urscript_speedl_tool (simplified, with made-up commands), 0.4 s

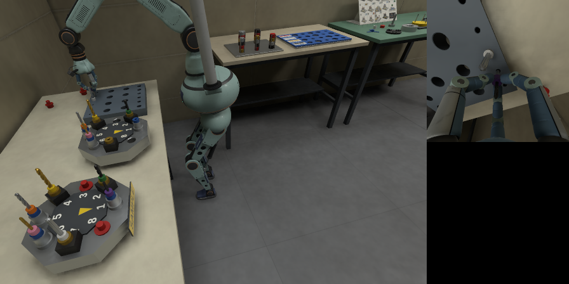R -648 490 1070, 0 100 0, -77 0 64, 13, tips 0 -16 144, 12 7 143, -12 7 144. Base. Camera 1437, -3 63 77, 100 5 0

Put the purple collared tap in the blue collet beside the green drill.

speedl(in_tool([0.013, -0.102, -0.177, 0.00, 0.00, 0.00]), a=5)
rq_move(255)
set_thumb([0.000, 0.000, 0.000])
set_index([0.000, 0.000, 0.000])
set_middle([0.000, 0.000, 0.000])
set_base([0.000, 0.000, 0.000])
